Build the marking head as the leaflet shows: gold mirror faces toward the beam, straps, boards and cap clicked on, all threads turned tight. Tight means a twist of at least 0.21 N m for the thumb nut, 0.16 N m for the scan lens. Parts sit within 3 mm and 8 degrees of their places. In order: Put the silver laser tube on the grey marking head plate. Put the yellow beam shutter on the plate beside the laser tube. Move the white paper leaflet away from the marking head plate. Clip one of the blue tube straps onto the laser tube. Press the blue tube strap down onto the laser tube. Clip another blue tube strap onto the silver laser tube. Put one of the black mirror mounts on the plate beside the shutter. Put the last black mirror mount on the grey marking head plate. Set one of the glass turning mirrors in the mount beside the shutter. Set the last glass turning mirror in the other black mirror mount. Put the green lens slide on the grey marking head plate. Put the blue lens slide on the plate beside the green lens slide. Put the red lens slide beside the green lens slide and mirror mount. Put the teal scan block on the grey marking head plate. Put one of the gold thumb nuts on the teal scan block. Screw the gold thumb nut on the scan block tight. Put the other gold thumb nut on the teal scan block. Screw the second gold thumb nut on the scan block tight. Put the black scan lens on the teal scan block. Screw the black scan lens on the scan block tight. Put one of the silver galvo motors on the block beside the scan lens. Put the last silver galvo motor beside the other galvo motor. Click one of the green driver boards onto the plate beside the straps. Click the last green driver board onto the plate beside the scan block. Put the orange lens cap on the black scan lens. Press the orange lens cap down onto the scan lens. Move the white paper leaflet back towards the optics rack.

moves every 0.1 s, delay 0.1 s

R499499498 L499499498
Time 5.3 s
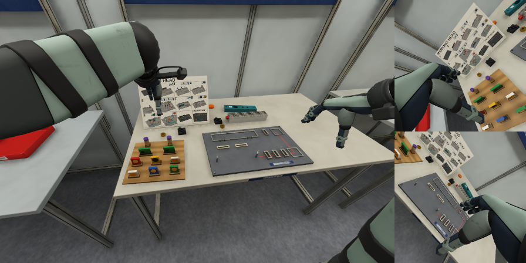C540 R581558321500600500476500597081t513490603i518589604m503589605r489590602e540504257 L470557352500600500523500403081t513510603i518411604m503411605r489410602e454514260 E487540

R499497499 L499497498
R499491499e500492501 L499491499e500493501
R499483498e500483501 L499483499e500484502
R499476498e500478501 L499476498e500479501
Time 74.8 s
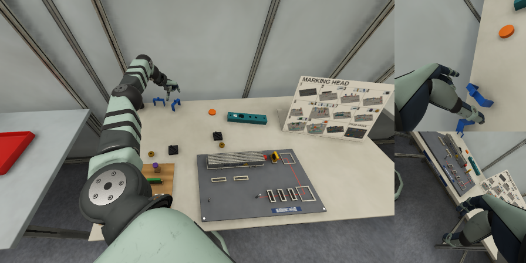C552 R637617205500600500474500597051t512508604i520571605m505571605r492534556e602526193 L466631424501600499440499420061t513511603i513411604m506463563r492466556e447572341 E540552

L502505518502493500500
L502510511500495500500e510513500
L501517503e499511499
L500516499e496508498
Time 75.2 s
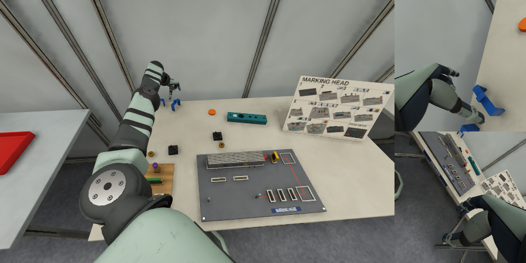C552 R637617205500600500474500597051t512508604i520571605m505571605r492534556e602526193 L467635432500600500449500414061t513511603i513411604m506463563r492466556e458576343 E540552

hold
hold
L500499498
hold
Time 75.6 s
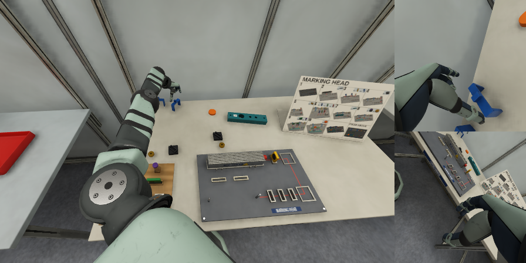C552 R637617205500600500474500597051t512508604i520571605m505571605r492534556e602526193 L467639432500600500450500414061t513511603i513411604m506463563r492466556e457578342 E540552

L499504496
L498511493
L498517492
L499521494
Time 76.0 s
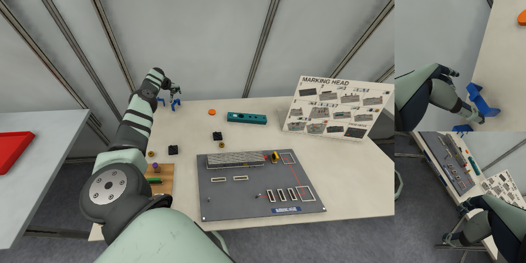C552 R637617205500600500474500597051t512508604i520571605m505571605r492534556e602526193 L467641431500600500450500413061t513511603i513411604m506463563r492466556e454578342 E540552

L500521497
L500517498
L500510499
hold
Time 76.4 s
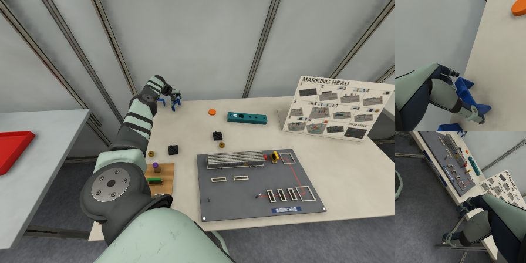C552 R637617205500600500474500597051t512508604i520571605m505571605r492534556e602526193 L467650430500600500450500414061t513511603i513411604m506463563r492466556e454583342 E540552

hold
L499501497
hold
L499501498m499501501
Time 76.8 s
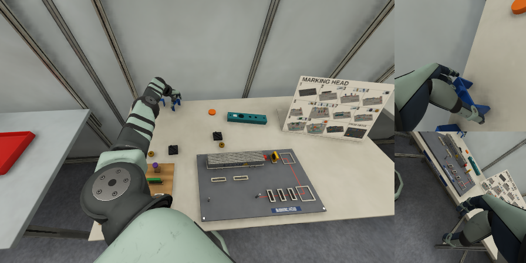C552 R637617205500600500474500597051t512508604i520571605m505571605r492534556e602526193 L467651430500600500450500414061t513511603i513411604m506463562r492466556e455584342 E540552

hold
hold
Lm500500502
L498503497t500496501i500503501m500500501
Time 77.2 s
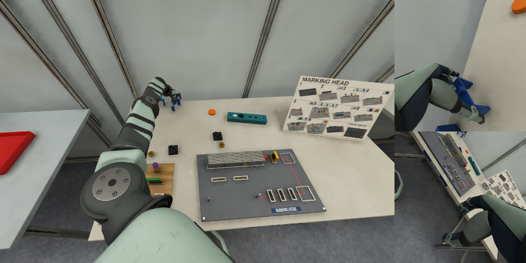C552 R637617205500600500474500597051t512508604i520571605m505571605r492534556e602526193 L467651430500600500450500414061t513511603i513411604m505464561r492466556e455584342 E540552

L497504496t500495501i500504501
Lt500496501
Li500505501
L499504497i500507501
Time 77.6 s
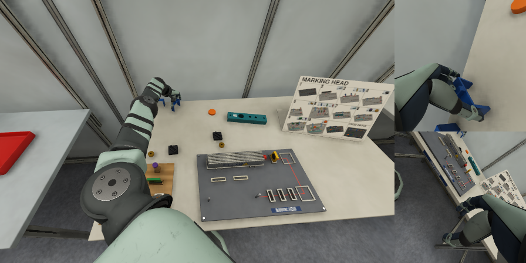C551 R637617205500600500474500597051t512508604i520571605m505571605r492534556e602526194 L466651430500600500450500414056t513508604i513415605m505464561r492466556e454584342 E540552

hold
Li500504500
Li500503500
hold
Li500503500
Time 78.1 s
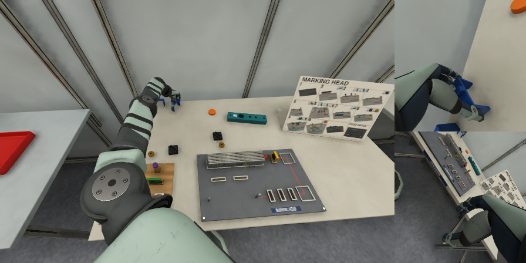C551 R637617205500600500474500597051t512508604i520571605m505571605r492534556e602526194 L466651430500600500450500414052t513508604i513424606m505464560r492466556e454583342 E540552

hold
Li499503500
Lt500493502i500502500
L498502497t500487502i500507500m501500500r500500498
L498497498t500482503i501513500m501500498
L499490499i501514500r500500497
L500482498i501516500m500500497
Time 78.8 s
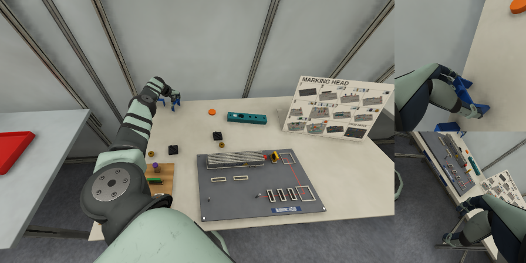C552 R637617205500600500474500597051t512508604i520571605m505571605r492534556e602526193 L466650429500600500450500414047t513504605i513424606m506463559r492466554e453583342 E540552

L500478497t500487501m500500497r500500498
L499484497i500515500r500500498
Lm500500497r500500498
L500499498i501516500r500500498
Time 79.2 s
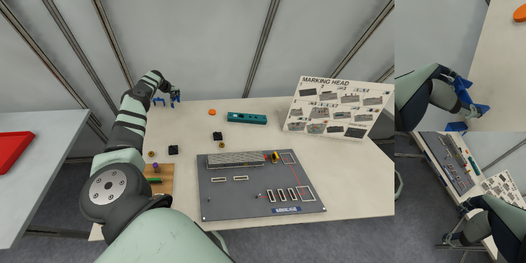C552 R637617205500600500474500597051t512508604i520571605m505571605r492534556e602526193 L466644429500600500450500414047t513503605i513424606m506463556r492466551e449577342 E540552

hold
Lm500499498r500499498
hold
hold
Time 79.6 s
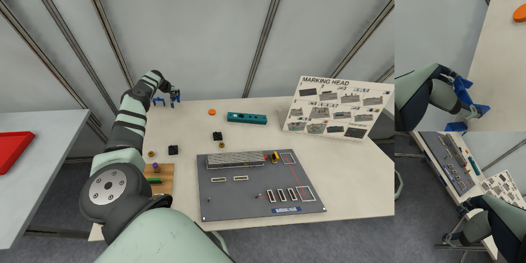C552 R637617205500600500474500597051t512508604i520571605m505571605r492534556e602526193 L466644429500600500450500414047t513504605i513425606m506463553r492465549e449577341 E540552

Lr500499498
L499499498
hold
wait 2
L501486495
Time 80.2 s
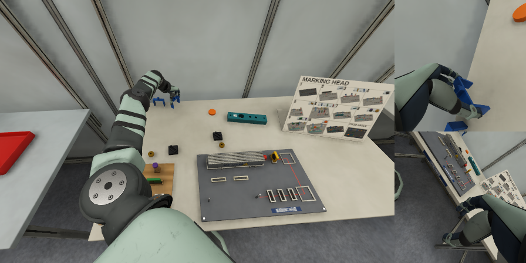C552 R637617205500600500474500597051t512508604i520571605m505571605r492534556e602526193 L466644429500600500450500414047t513504605i513425606m506462553r492464547e449577341 E540552

L503473491500499500500
L509468481500497500500e469481492
L515470471500495500500e461486487
L520474463501494500500e462492485
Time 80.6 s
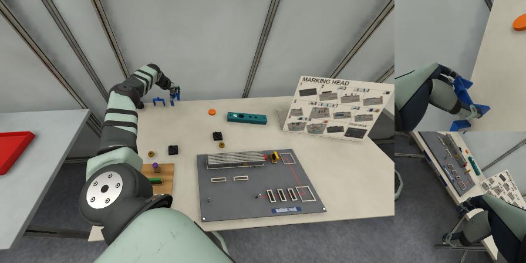C552 R637617205500600500474500597051t512508604i520571605m505571605r492534556e602526193 L468636425500600500452500412047t513504604i513425606m506462553r492464547e440571339 E540552

L527484454500493500500
L532492448500492500500
L534497445500491501500
L533499444500491501500
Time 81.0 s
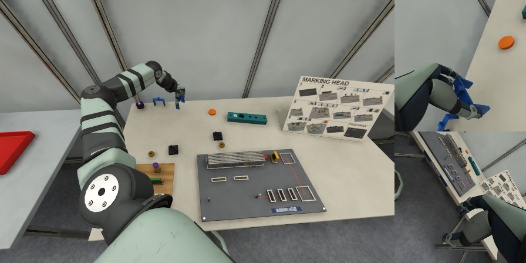C552 R637617205500600500474500597051t512508604i520571605m505571605r492534556e602526193 L479628408500600501461501408047t513504604i513425606m506462553r492464547e426568333 E540552

L533499444500491500500
L533499444500490500500
L534499441500490500500
L534500440499490500500e540481516
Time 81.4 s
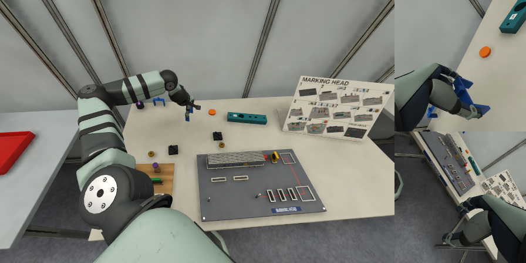C552 R637617205500600500474500597051t512508604i520571605m505571605r492534556e602526194 L493628385499600502475501403047t513504604i513425606m506462553r492464547e427567334 E540552

L534500440499491500500e556467515
L534500442500491500500e571453509
L533500444500490501500e585447498
L531501448500490501500e589451486
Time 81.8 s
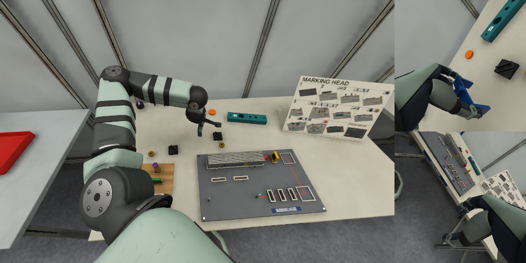C552 R637617205500600500474500597051t512508604i520571605m505571605r492534556e602526193 L508628360499600502487502401047t513504604i513425606m506462553r492464547e449554339 E540552

L528502453500491500500t502487502e582460475
L525503457499492500500e573469467
L523506459499493500500e567476461
L520510465500494500500e559484459
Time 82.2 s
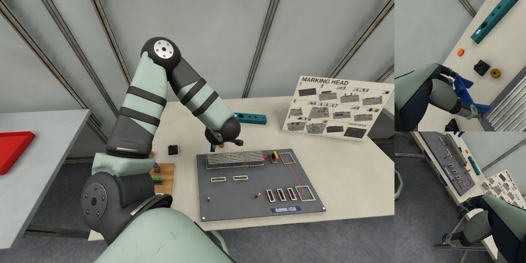C551 R637617205500600500474500597051t512508604i520571605m505571605r492534556e601526194 L520629340498600502500502400048t514504605i513425606m506462553r492464547e483536330 E540552

L514519475500496500500e547496466
L508524487499497500500e534507478
L502524496e522513492
L498519500t499486502e513514500
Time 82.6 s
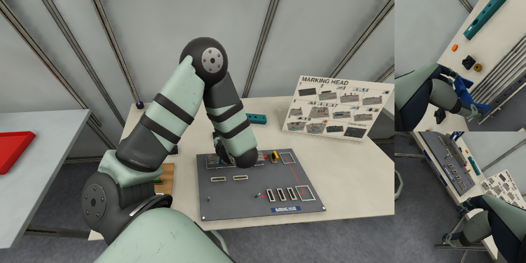C551 R636617206500600500474500597051t512508604i520571605m505571605r492534556e601526194 L526636329497600502507502400048t514504605i513425606m506462553r492464547e504533317 E540552

L497510501e505509502
hold
L499499499
hold
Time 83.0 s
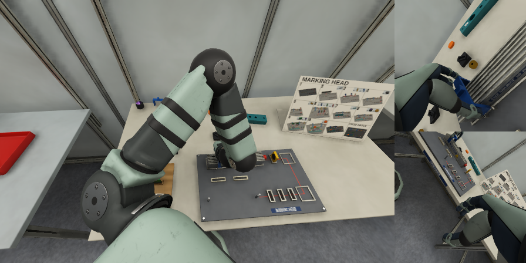C552 R636617205500600500474500597051t512508604i520571605m505571605r492534556e601526194 L527642329498600501507502400048t513504605i513425606m506462553r492464547e507537316 E540552

hold
hold
L498501502
hold
